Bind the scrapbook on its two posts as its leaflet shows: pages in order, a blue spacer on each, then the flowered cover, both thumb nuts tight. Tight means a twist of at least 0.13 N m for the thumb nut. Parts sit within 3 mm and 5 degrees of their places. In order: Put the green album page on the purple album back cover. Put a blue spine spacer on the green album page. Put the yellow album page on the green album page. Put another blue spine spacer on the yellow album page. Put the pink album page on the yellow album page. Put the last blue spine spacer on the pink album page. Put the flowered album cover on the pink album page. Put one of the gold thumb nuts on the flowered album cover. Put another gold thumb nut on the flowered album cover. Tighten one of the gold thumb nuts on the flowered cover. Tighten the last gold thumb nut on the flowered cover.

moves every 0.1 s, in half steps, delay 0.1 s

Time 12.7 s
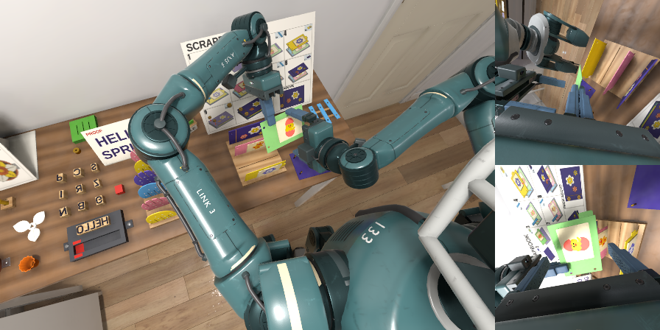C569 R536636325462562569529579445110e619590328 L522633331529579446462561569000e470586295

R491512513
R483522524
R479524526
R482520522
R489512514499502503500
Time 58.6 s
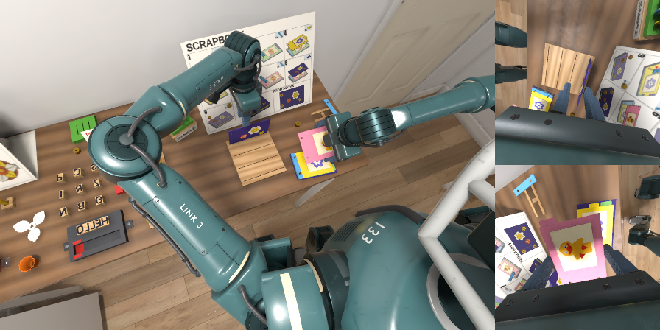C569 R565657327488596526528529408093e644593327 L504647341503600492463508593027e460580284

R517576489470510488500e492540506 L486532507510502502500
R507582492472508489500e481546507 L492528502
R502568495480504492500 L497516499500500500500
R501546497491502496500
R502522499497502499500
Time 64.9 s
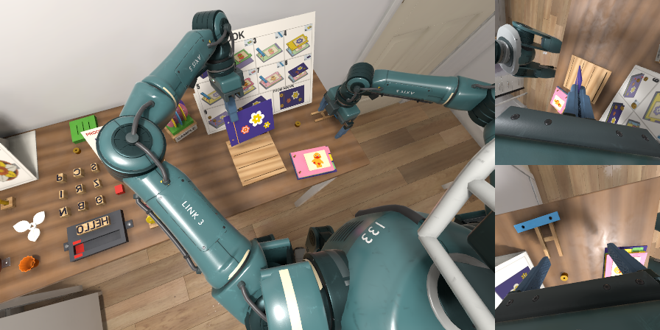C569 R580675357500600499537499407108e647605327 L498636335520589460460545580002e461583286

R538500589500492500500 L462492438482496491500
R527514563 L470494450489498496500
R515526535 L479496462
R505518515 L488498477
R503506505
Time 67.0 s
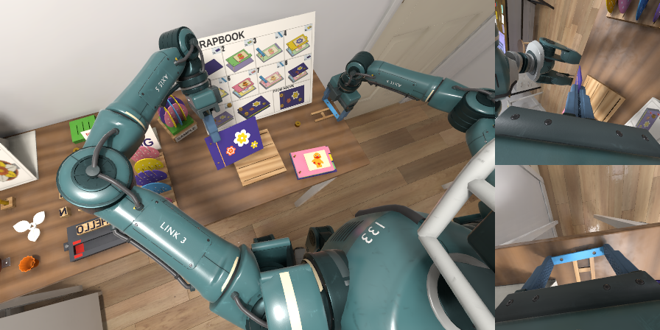C569 R590686379500600499542499409093e641612328 L487633318529579446462561569002e452584275

R490456480500504500500
R473460455501506502500
R458480429500510500500e511476499
R449488416500510500500
R447488412498510501500
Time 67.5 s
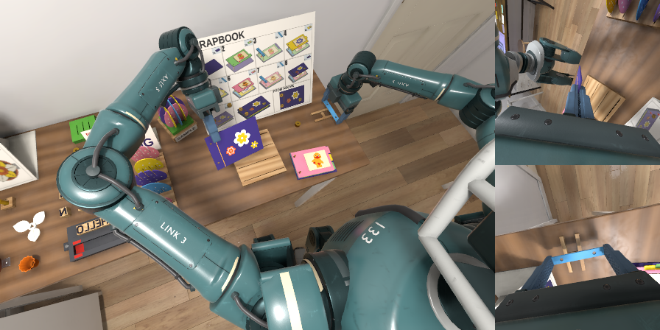C569 R586679372500600500539500408093e644607328 L487633318529579446462561569002e452584275

R450490413498510501500
R453492414498510501500
R453492414498508501500
R450492413500508500500
R447496412499510498500
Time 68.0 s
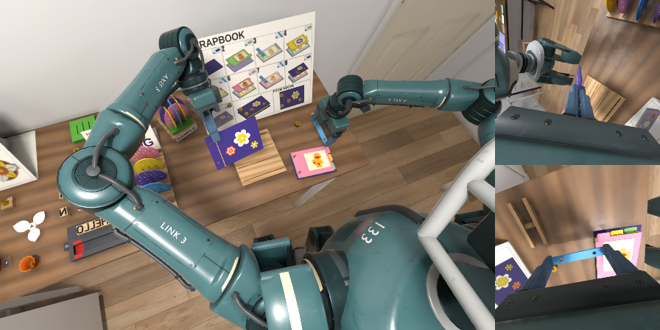C569 R571676346499600500529500404093e642604328 L487633318529579446462561569002e452584275

R445498413497510499500
R451500420498508501500
R458502429
R472514453500502500500
R486524476
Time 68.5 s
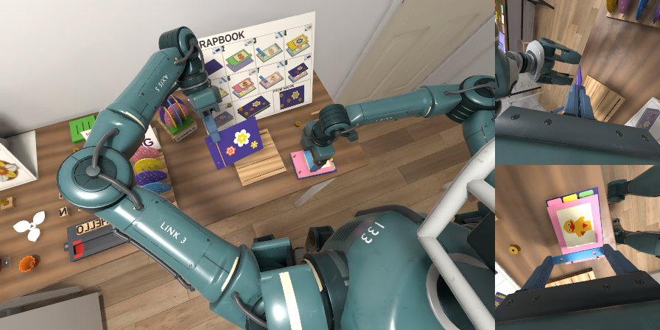C569 R557675324500600500522500402093e630604330 L487633318529579446462561569002e452584275

R496518491
hold
hold
R492504502
R484510504
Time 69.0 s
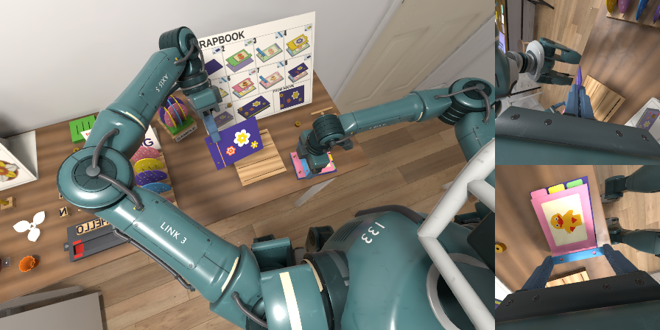C569 R555679321500600500521500402093e627606330 L487633318529579446462561569002e452584275

R481512503
R481510503
R487508502
R496510500
R500512500e500500500
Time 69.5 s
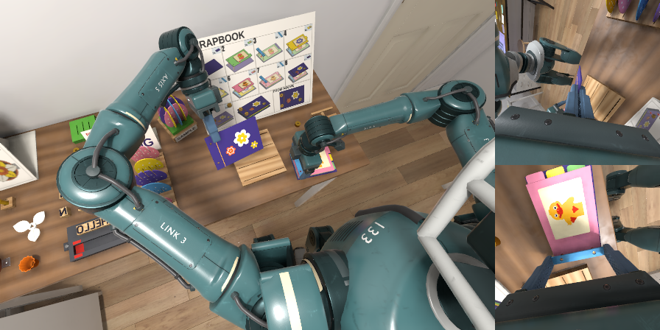C569 R551682321500600500522500402093e623608330 L487633318529579446462561569002e452584275

R502514499
hold
hold
hold
R499504503500496500500
R500504504500492500500
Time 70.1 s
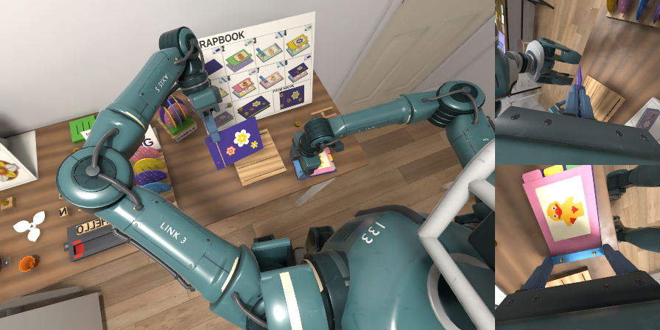C569 R551683321500600499522499402093e623608330 L487633318529579446462561569002e452584275

R501504502500504500500
R501502497500516500500
R500502496500502500500
R500502496500486500500
R499502498500498500500
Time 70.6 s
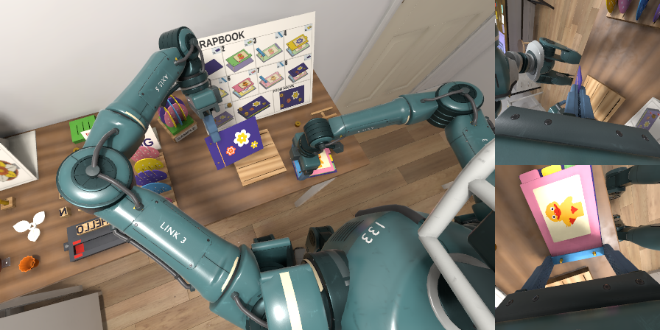C569 R551684321500600499520499402093e623609330 L487633318529579446462561569002e452584275

R498504501500514500500
R499506503500508500500
R501506502498496501500
R501506502
hold
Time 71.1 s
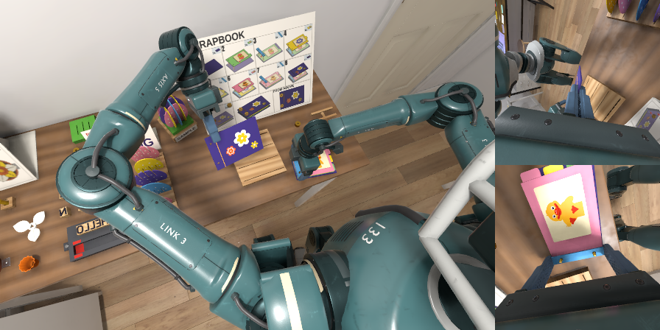C569 R551684321500600500520500402093e623609330 L487633318529579447462561570002e452584275

hold
R500506500497498499514
R500506500497498499513
hold
hold
R501500502
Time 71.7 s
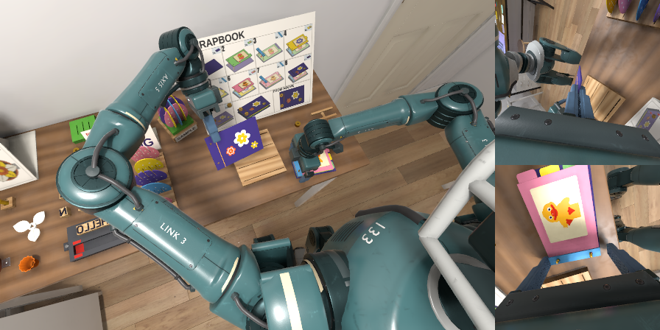C569 R551684321500600500521500402106e623609330 L487633318529579447462561569002e452584275

R501488502
R501470502503500501504
R498454501510496502500
R496446502518494504500
R492442502526492507500
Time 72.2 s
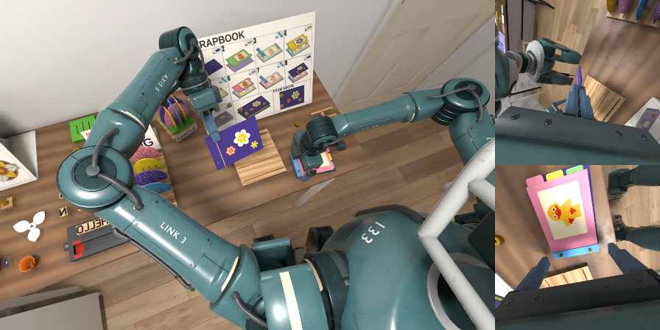C569 R551678321499600503522503403110e623606330 L487633318529579446462561569002e452584275

R492438502531490509500
R488436499533490508500
R486436498533490508500 L514500506
R482440500532490511500 L543500514
R485442501530490512500e493452490 L569500526
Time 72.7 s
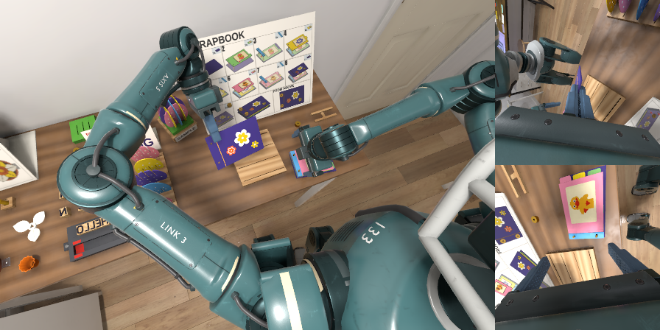C569 R548661321490595531529533410110e623593329 L488633319529579447462561569002e452584276

R488436499530488512500 L582500535
R487434497531488513500 L586498538
R483434497531490513500 L589500534e551492548
R482438500530490514500 L584500530e550492542
R480440501530490514500 L574500528e547498539
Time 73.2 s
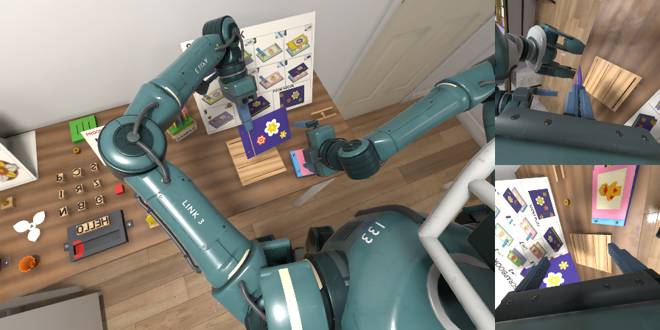C569 R544644321475579556532561427110e621580326 L510633327529579446462561569002e464583288

R479458508527492513500 L553500521e533500526
R474484515521494510500 L522500509
R472502521512496505500
R476510519505498502500
R485510514 L500500500
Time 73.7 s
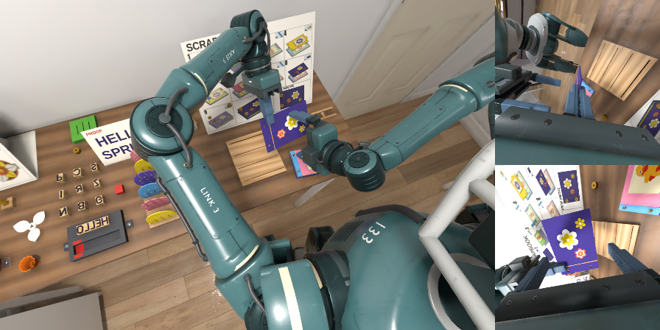C569 R537635324463563569529578444110e618577324 L522633331529579446462561569002e471582294

hold
hold
hold
R493510513
R487518527
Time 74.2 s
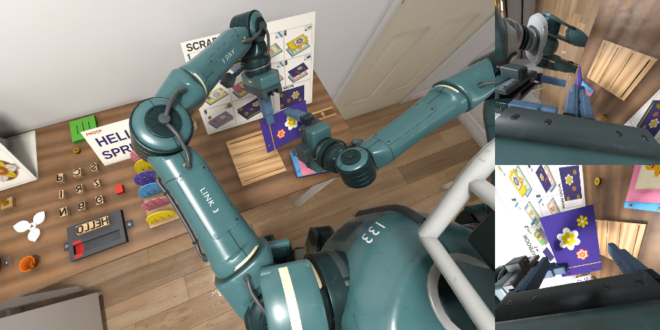C569 R535637326463562569529578445110e617578324 L522633331529579447462561569002e471582294

R485520532
R486518530499500503500
R490510516
R498502505
hold
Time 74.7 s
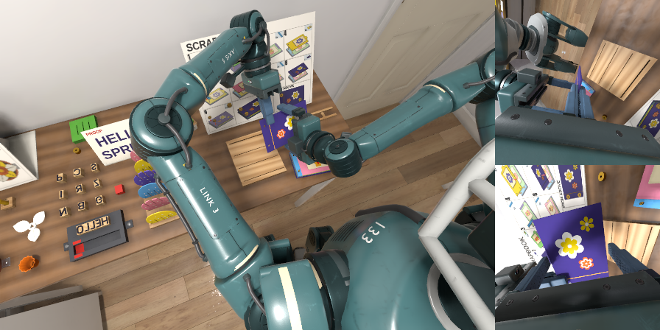C569 R532641333462562569528578445110e616581325 L522633331529579446462561569002e471582294

R500500500500500500476
hold
hold
hold
L500500500500500500524
R500500500
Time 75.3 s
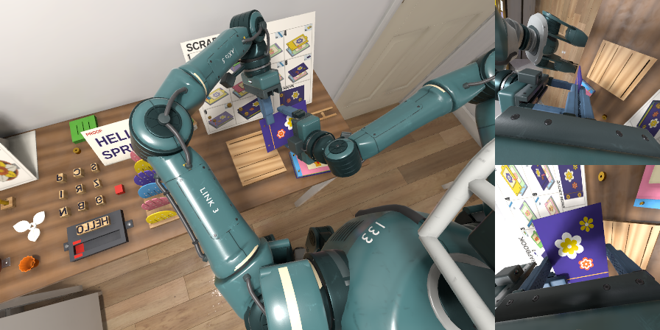C569 R532641333462562569528578445099e617582325 L522633331529579447462561569002e471582294

hold
hold
hold
hold
R504502498499500498500 L498498501
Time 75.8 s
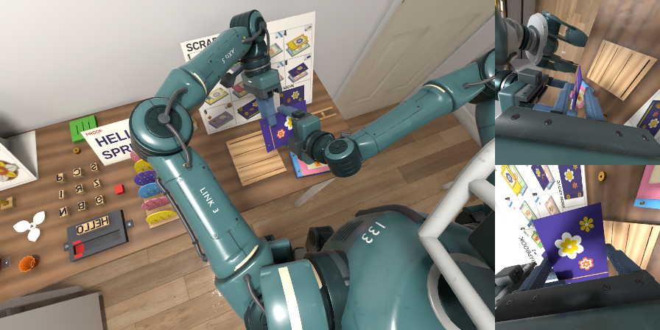C569 R532641333462562569528578445099e617582325 L522633331529579447462561570026e471582294

R522510496489502496500 L494488510506502504500
R541518493479506493500 L488478517514504506500
R556524492472508489500 L474480502521506512500
R565526492469510487500 L457490481528506515500
R569526490469510487500 L451508464531506513500
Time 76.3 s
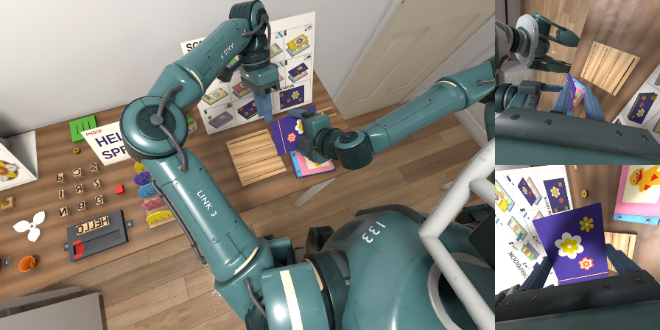C569 R540645331468573561530569434099e623582326 L518630333524585454461552576026e470579292

R569524490469510487500e557502498 L456522453531508513500
R566526489467510487500e552506496 L458524452530508516500
R564526486467510487500e552508496 L459520453532508515500
R558532487467510487500 L459518453531506513500
R553540489469510487500 L458518452529506513500
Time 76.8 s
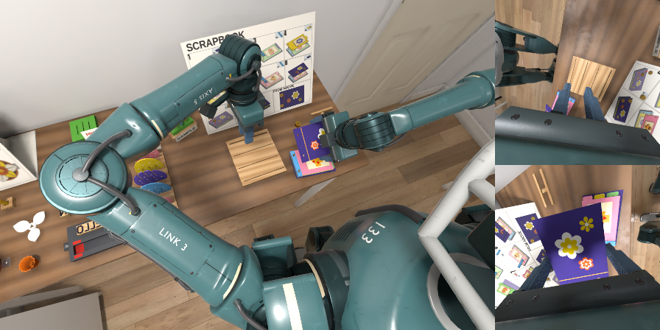C569 R560652328484592535529538412099e639584326 L505635320507598484462517591026e454576273

R544556489469510487500 L461518453523506511500e459514427
R533572490469510487500 L465518453517504507500
R520580490470510488500 L471518456508502503500
R509580491472508489500 L478516464
R504566496481504494500 L486508480
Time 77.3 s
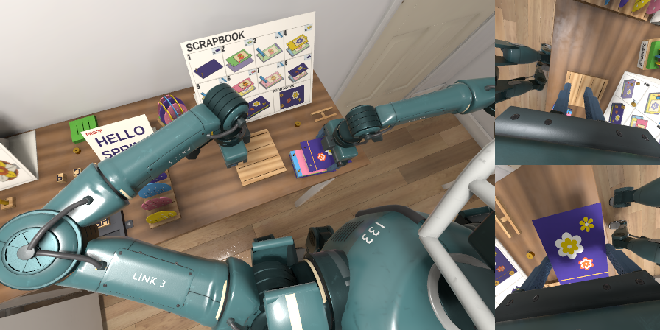C569 R569670325497600506522507403099e644595327 L495640307501600501465499594026e443581254

R503548501492502497500
R501526502497502499500
R500508500
hold
hold
hold
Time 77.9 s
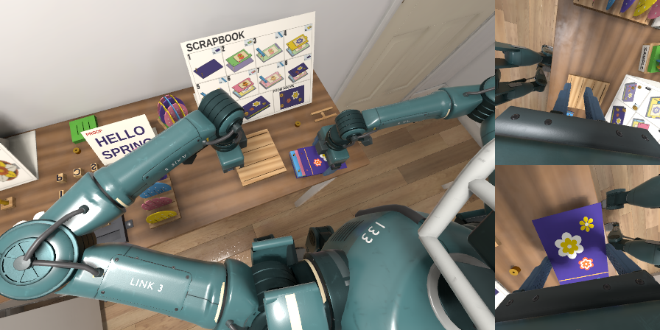C569 R570679325500600500521500402099e642602328 L494640306500600500465500594026e442583251

hold
R487502502
R477506503500502500500
R475508504
R478508504500502500500
R487506502500502500500
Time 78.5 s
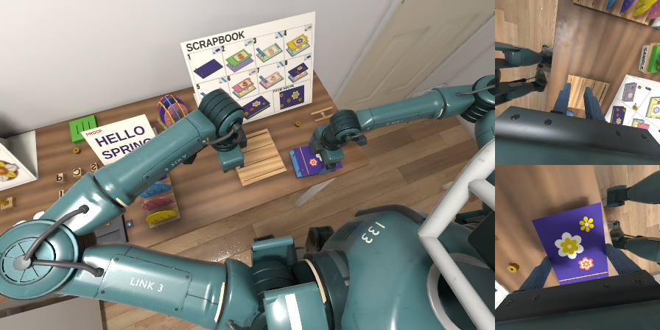C569 R566680325500600499520499402099e638603329 L494640306500600500465500594026e442583251

R496506502
R502506504
R502504504
R498504501
R498504496
